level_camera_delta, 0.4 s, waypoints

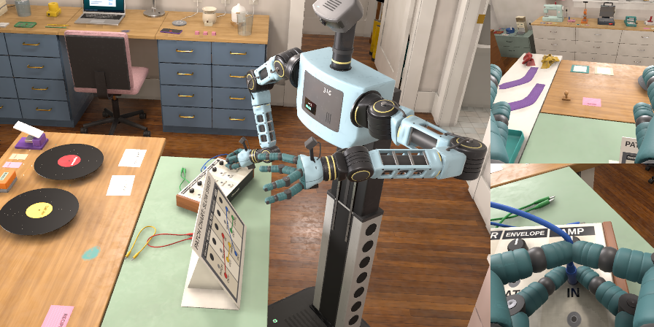R -44 1288 2014, -80 43 42, 48 4 88, 0, tips 19 -5 108, 19 6 108, -19 10 130, -19 -11 130. L 69 743 1090, -99 15 -7, -8 0 100, 112, tips 19 66 131, 19 -66 131, -19 -66 131, -19 66 131. Base. Camera 1374, 1 54 84, 100 -2 0

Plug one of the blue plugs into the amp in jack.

R500501499500500500535t500470501i500528501m500522471r500478473 L500500500500500500500 B500500500
